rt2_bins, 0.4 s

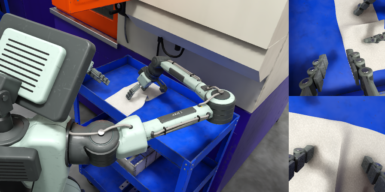R 598 -321 740, 33 34 -88, 73 -68 1, 101. L 598 -169 801, 29 -58 -76, -68 -69 26, 40. Camera -370 -254 1450, 80 -9 -60, -4 -99 10

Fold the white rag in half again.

0 127 127 132 128 127 128 69 128 128 128 128 128 128 167
